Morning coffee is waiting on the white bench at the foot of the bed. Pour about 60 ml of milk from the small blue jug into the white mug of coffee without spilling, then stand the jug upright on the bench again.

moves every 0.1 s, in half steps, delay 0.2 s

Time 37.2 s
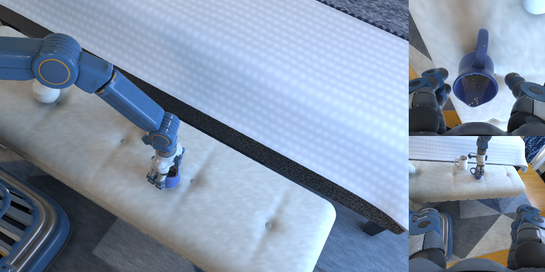C560 R406723300558561554574488434114t500428616i515570617m485570617e338624273 L495790383504600495555502583092t500558617i515444618m485443618e434689398

hold
hold
hold
hold
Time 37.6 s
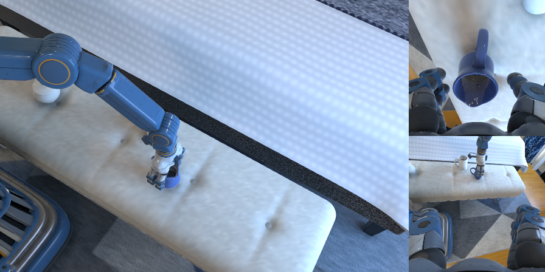C560 R406723300558561554574488434114t500428616i515570617m485570617e338624273 L495790383504600495555502583094t500559616i515443618m485442618e434689398

hold
hold
L500508500
L499498501
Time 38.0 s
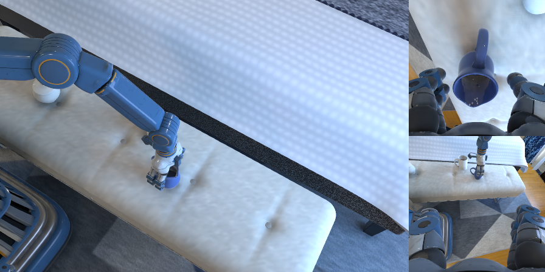C560 R406723300558561554574488434114t500428616i515570617m485570617e338624273 L495790383504600495555502583094t500559616i515443618m485442618e434689398

L497480503
L497454503
L492434503
L473424503
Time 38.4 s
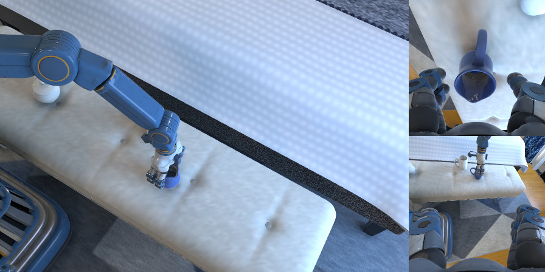C560 R406723300558561554574488434114t500428616i515570617m485570617e338624273 L495785383504600495555502583094t500559616i516443618m485442618e434682399

L456426504500500500500
L446440506
L445460504
L456476504
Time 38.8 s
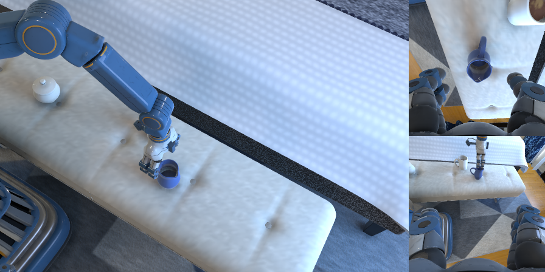C560 R406723300558561554574488434114t500428616i515570617m485570617e338624273 L488767384505600495555501583094t500559616i516443618m485442618e429660403

L472486501
L486498501
hold
L500512500
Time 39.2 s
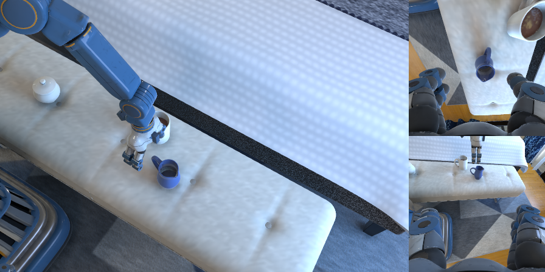C560 R406723300558561554574488434114t500428616i515570617m485570617e338624273 L480760385505600495555501583094t500559616i516443618m485442618e425652404

hold
hold
hold
hold
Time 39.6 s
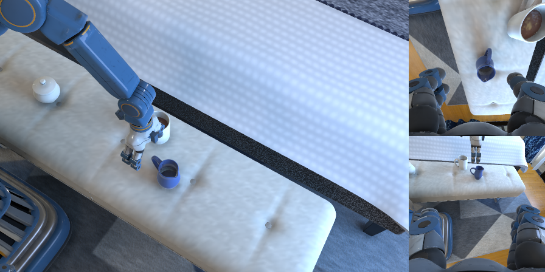C560 R406723300558561554574488434114t500428616i515570617m485570617e338624273 L480760385505600495555502583094t500559616i516443618m485442618e425652404

hold
hold
hold
hold
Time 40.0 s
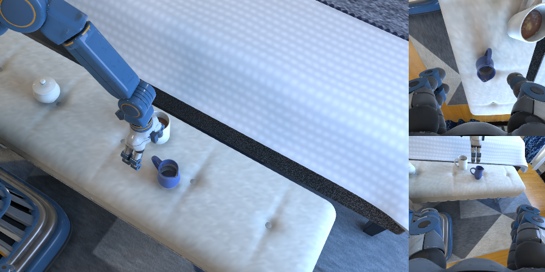C560 R406723300558561554574488434114t500428616i515570617m485570617e338624273 L480760385505600495555502583094t500559616i516443618m485442618e425652404

hold
hold
hold
hold
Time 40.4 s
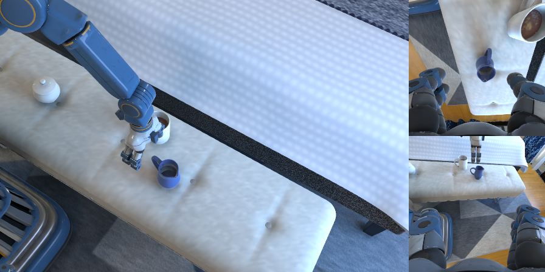C560 R406723300558561554574488434114t500428616i515570617m485570617e338624273 L480760385505600495555502583094t500559616i516443618m485442618e425652404

hold
hold
hold
hold
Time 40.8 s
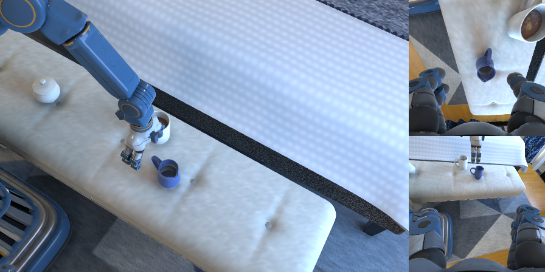C560 R406723300558561554574488434114t500428616i515570617m485570617e338624273 L480760385505600495555502583094t500559616i516443618m485442618e425652404

done
